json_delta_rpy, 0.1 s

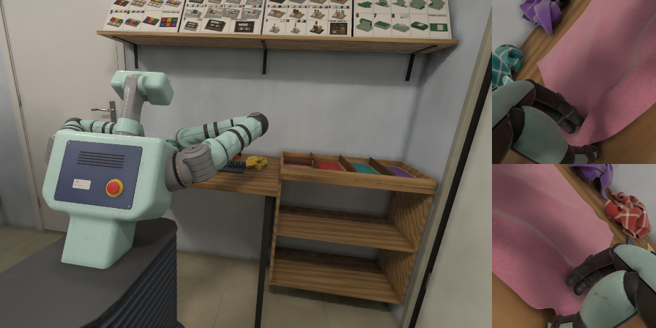R 477 -95 812, 1 0 -100, 100 -4 1, 36, tips 13 15 105, 17 64 105, 3 63 105. L 482 106 812, 0 0 -100, -100 4 0, 24, tips 13 -22 104, 17 -57 105, 3 -59 105. Base. Camera -534 -474 1158, 95 13 -27, 15 -99 6

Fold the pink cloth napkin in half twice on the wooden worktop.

{"right": {"position": {"x": 1.0, "y": 0.1, "z": 0.1}, "grip": 0.48}, "left": {"position": {"x": 0.9, "y": 0.1, "z": -0.9}}}
